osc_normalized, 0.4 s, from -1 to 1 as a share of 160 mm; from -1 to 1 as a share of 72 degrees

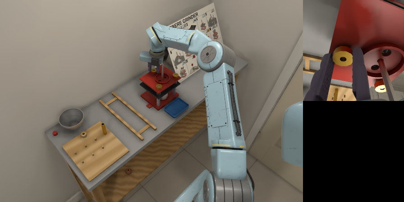R 640 -293 952, 0 -1 -100, -85 -52 0, 27. Base. Camera 19 331 1705, 49 -46 -74, -69 -73 0

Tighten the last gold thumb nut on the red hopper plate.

[0.002, 0.000, 0.003, 0.004, 0.005, -0.012, 1.00, 0.000, 0.000, 0.000]
